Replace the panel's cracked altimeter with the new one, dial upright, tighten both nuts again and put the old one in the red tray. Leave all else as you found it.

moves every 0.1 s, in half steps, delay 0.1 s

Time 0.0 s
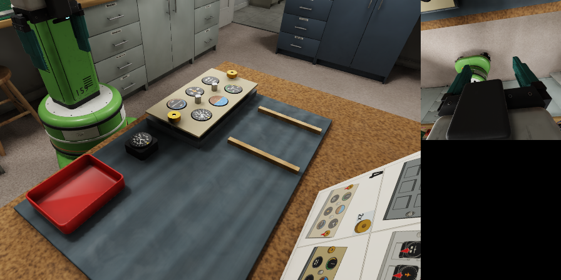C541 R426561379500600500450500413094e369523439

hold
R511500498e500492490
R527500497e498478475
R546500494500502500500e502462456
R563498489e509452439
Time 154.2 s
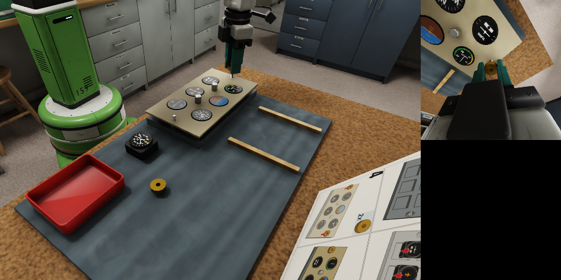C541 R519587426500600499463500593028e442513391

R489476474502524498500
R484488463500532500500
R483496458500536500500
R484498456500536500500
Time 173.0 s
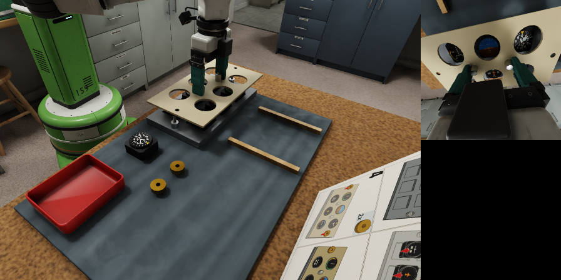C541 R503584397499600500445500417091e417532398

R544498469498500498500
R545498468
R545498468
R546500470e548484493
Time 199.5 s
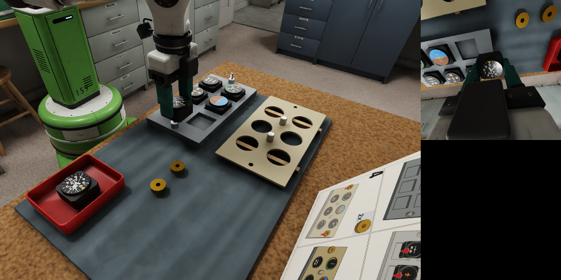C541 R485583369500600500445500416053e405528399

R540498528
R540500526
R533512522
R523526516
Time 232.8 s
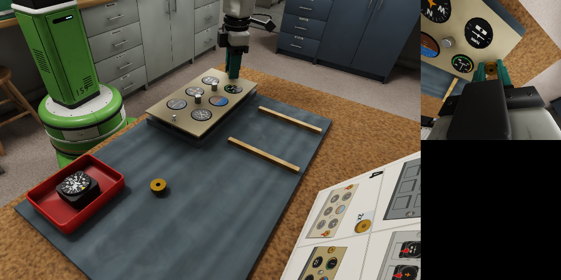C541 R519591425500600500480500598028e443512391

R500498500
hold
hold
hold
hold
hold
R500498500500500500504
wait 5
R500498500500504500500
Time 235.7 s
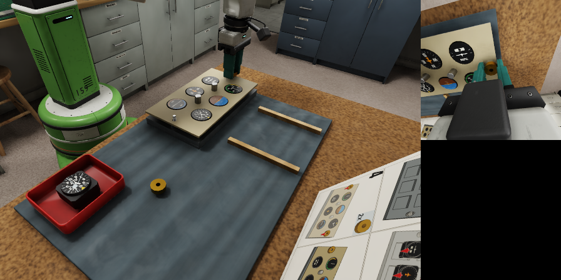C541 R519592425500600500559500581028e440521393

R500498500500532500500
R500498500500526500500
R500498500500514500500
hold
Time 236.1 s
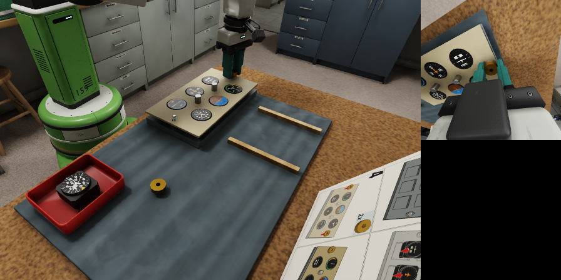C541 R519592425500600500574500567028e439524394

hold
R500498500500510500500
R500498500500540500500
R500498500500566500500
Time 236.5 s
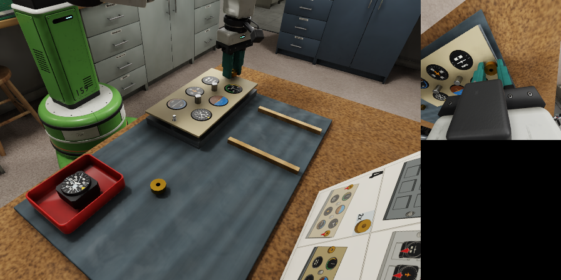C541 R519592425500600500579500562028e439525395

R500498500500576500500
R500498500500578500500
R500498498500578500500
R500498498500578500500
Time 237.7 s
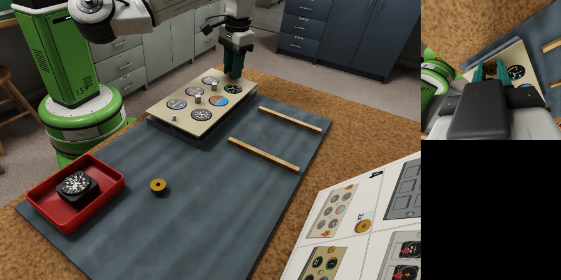C541 R519592425500600500549500413028e437548407

R500498498500578500500
R498498498500578500500
R498498500500578500500
R498498500500578502500
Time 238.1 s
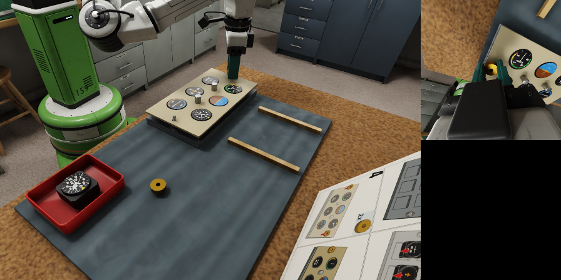C541 R519592425500600500493500400028e437557415

R500498500500578502500
R500498500500578500500
R500498500500578500500
R500498500500578500500
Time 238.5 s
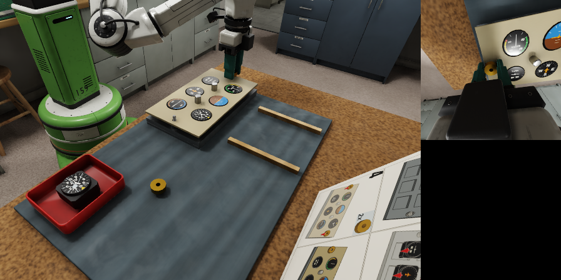C541 R519592425500600500439500421028e439563422

R500498500500578500500
R500498500500578500500
R500498500500576500500
R500498500500576500500
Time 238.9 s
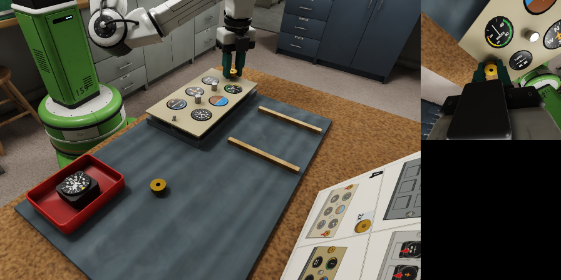C541 R519592426500600501405500467028e439563422

R500498500500578500500
R500498500500578500500
R500498500500578500500
R500498500500568500500
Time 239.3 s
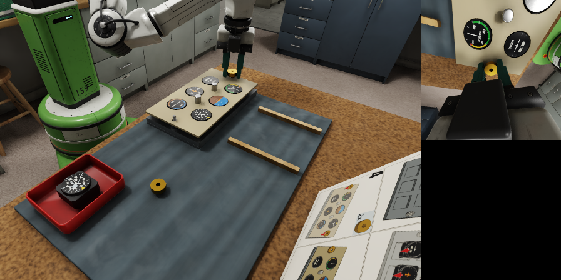C541 R519592426500600501403500524028e439563422

R500498500500540500500
hold
hold
R500500500500500500516
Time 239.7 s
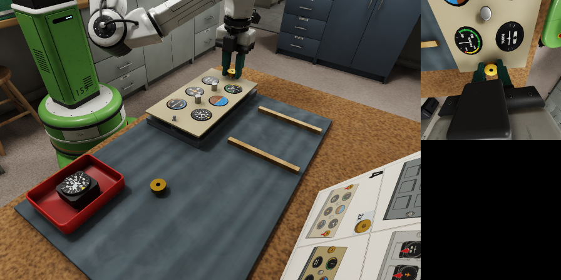C541 R519592426500600501412500548028e439563422

hold
hold
hold
hold
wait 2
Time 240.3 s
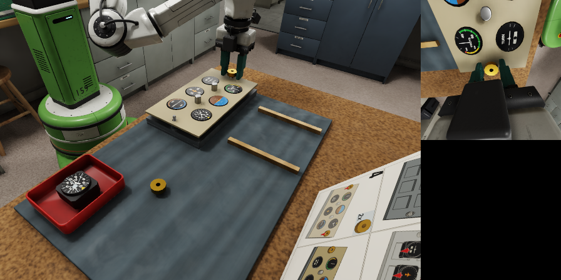C541 R519592425500600501412500548042e439563422

hold
R500498500500486500500
R500498502500446500500
R500500502500408500500
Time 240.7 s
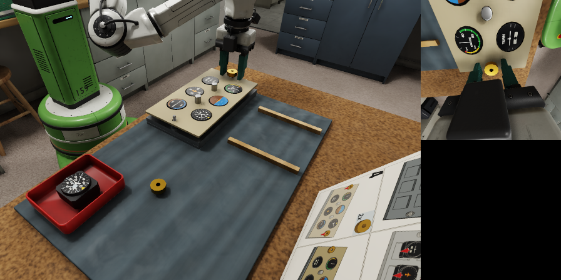C541 R519592425500600501410500544044e439563422

R500500500500394500500
R500498500500392500500
R500498502502390500500
R500498502502390500500
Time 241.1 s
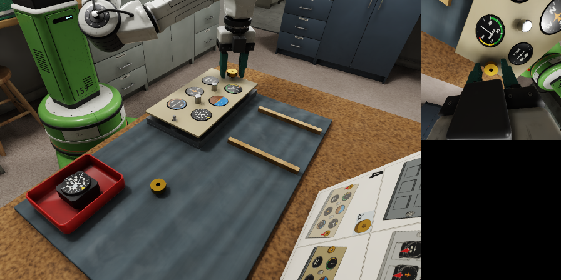C541 R519592426499600500404500473044e437555413

R500498500500390500500
R498498500500390500500
R500500500502390500500
R500500500502390500500
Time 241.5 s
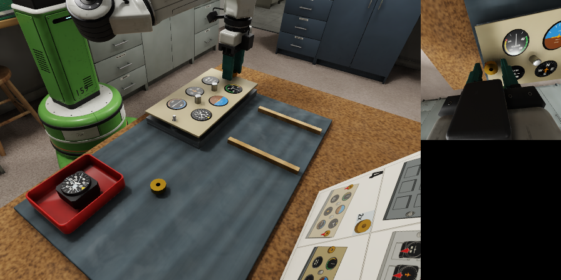C541 R519592426499600500454499411044e437545405

R500500500500392500500
R500498500500392500500
R502498500500390500500
R502498500500390500500
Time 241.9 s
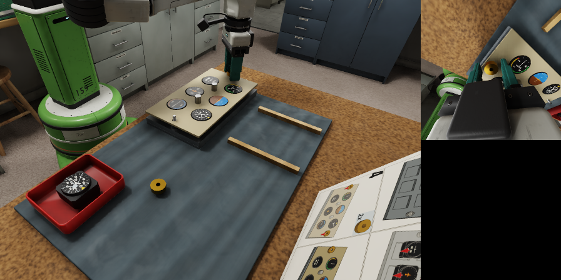C541 R519592425499600499533500406044e438535399

R500498500502394500500
R498500500502428500500
R500500500500470500500
hold
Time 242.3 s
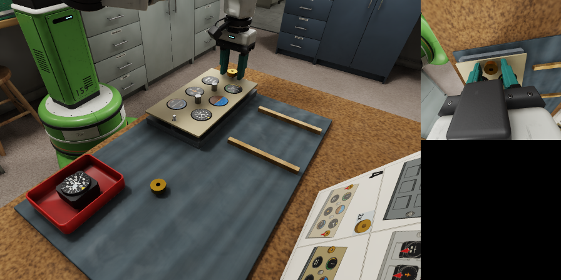C541 R519592425499600499587500450044e439527395

R500498500
hold
hold
R500500500500500500493
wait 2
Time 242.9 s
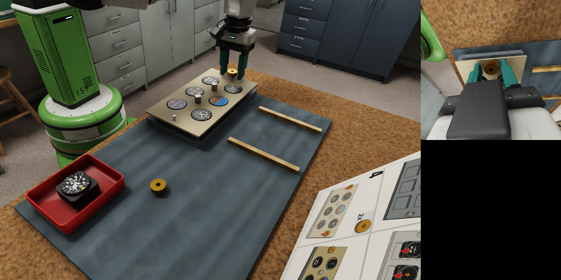C541 R519592425499600499588500452044e439526395

hold
R500498500500500500493
hold
R500500500500500498493
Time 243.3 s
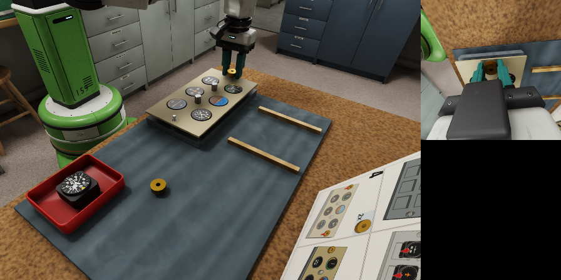C541 R519592425499600499588500452030e439526395

hold
R500500500500500500500
hold
R500500500500500500493
R500500500500500500504
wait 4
R500500500500512500500
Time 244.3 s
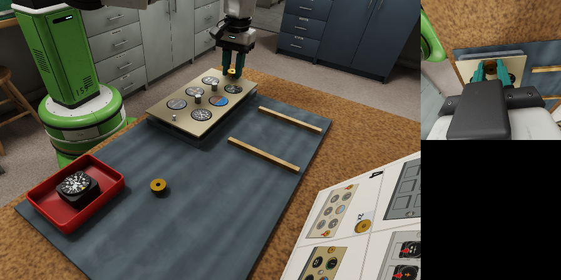C541 R519592425499600499588500452028e439526395

R500500500500544500500
R500500500500570500500
R500500500500578500500
R498500500500580500500
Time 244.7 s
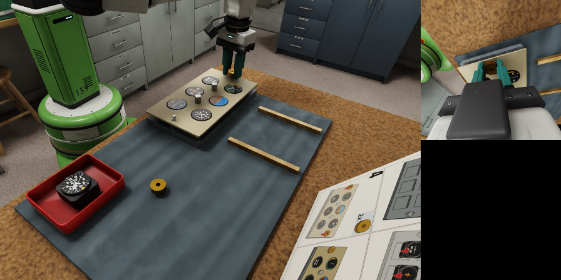C541 R519592425499600499571500429028e438530397

R498500500500580500500
R498498500500580500500
R500498500500580500500
R500498500500580500500
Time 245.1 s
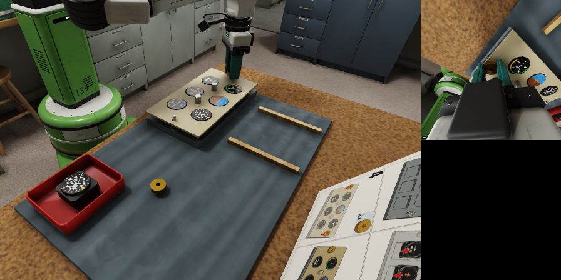C541 R519592425499600500519500402028e437539401

R500498500500580500500
R500498500500580500500
R500498500500580500500
R500498500500580500500
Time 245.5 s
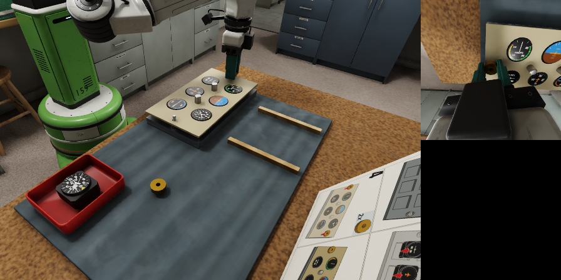C541 R519592426499600500461500408028e437548407

R500498500500580500500
R498498500500580500500
R498498500500580500500
R498498500500580500500
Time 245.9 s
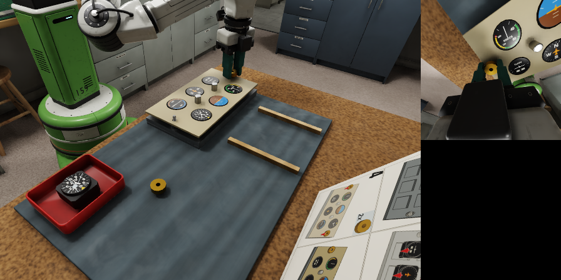C541 R519592426500600501416500446028e438557415

R500498500500580500500
R500498500500580500500
R500498500500580500500
R500498500500580500500
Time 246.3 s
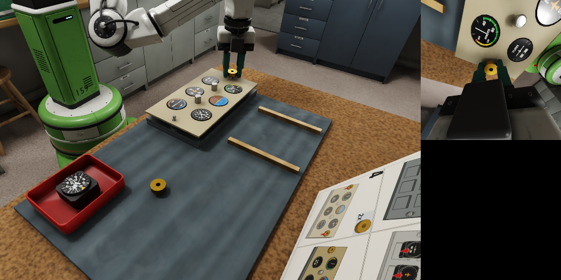C541 R519592426500600501400500503028e439563422

R500498500500568500500
R500498500500538500500
hold
hold
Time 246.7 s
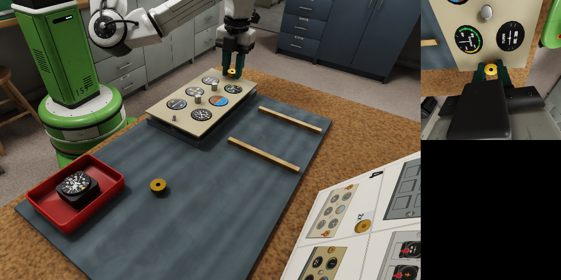C541 R519592426500600501412500547028e439563422

R500500500500500500516
hold
hold
hold
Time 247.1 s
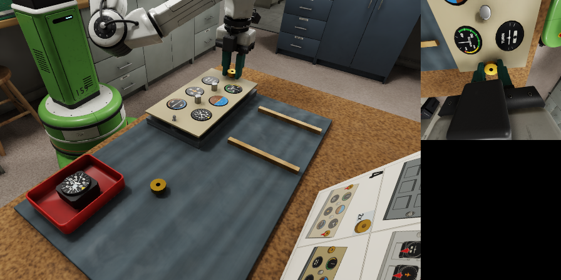C541 R519592426500600501412500548034e439563422

hold
hold
hold
R500498500500484500500
R500498500500442500500
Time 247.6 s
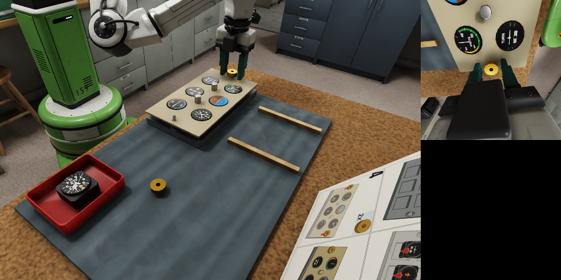C541 R519592426500600501411500547044e439563422

R498500502500406500500
R498500500500392500500
R500498500500390500500
R500498500502390500500
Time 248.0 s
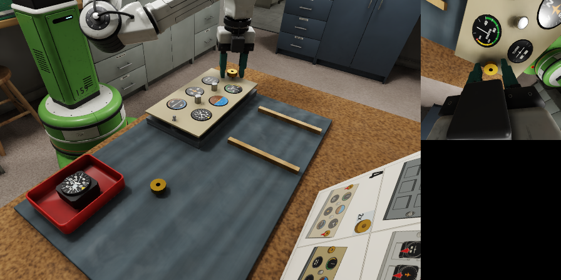C541 R519592426500600501402500481044e437558416

R500498502502390500500
R500500500500390500500
R500500500500390500500
R500498500502392500500
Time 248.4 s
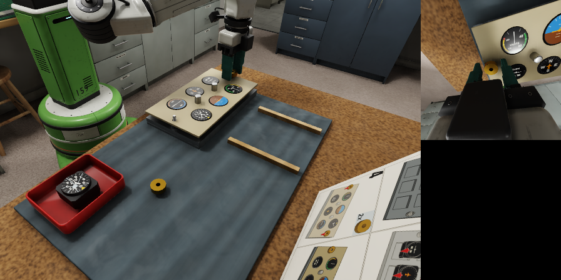C541 R519592426499600500447499415044e437548407

R500498500502392500500
R500498500500390500500
R500498500500390500500
R500500500500390500500
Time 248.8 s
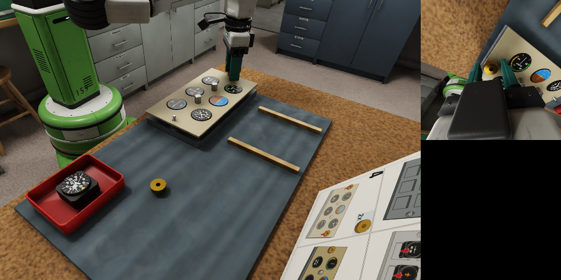C541 R519592425499600499525500403044e438538401

R500500500500390500500
R500498500502396500500
R500498500502432500500
R500500500500474500500
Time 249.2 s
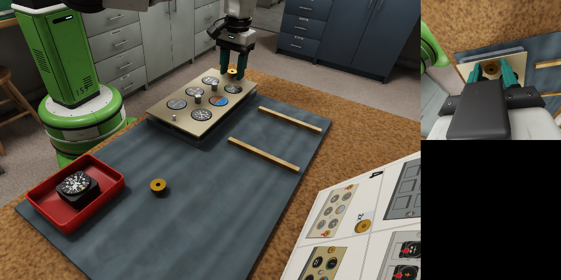C541 R519592425499600499585501448044e439528396

R500500500
hold
hold
R500498500500500500493
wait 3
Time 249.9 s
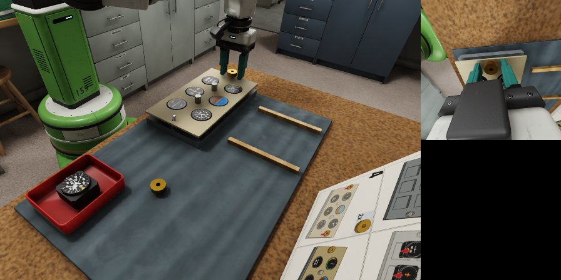C541 R519592425499600499588500452044e440527395

hold
R500500500500500500493
hold
R500500500500500500493
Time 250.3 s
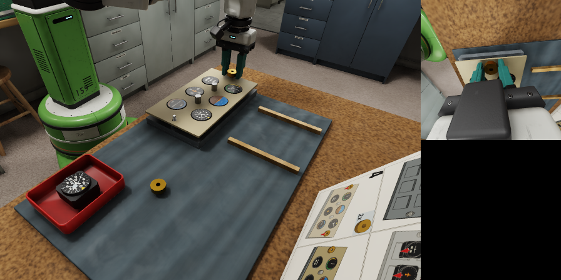C541 R519592425499600499588500452030e440527395

hold
hold
hold
R500500500500500498493
R500500500500500498504
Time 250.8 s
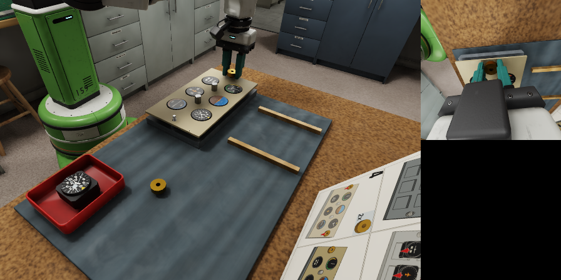C541 R519592425499600499588501452028e440527395

hold
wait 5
R500500500500516500500
R500500500500546500500
R500500500500570500500
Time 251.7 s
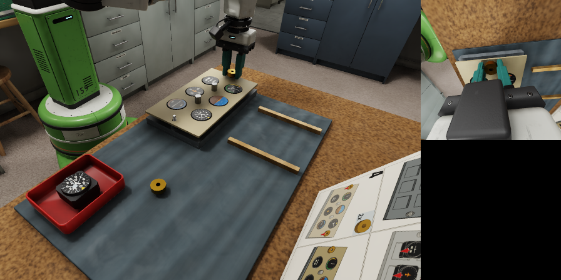C541 R519592425499600499586500449028e439527396

R500500500500580500500
R500500500500580500500
R500498500500580500500
R500498500498580500500
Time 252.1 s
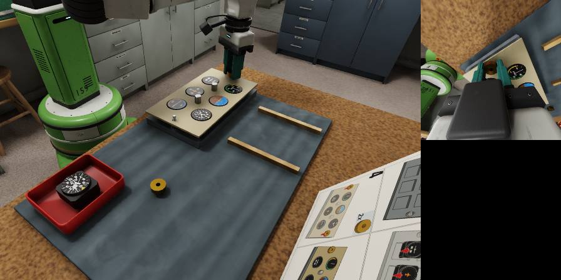C541 R519592425499600500546500411028e438535399

R500498500498580500500
R500498500500580500500
R500498500500580500500
R500498500500580500500
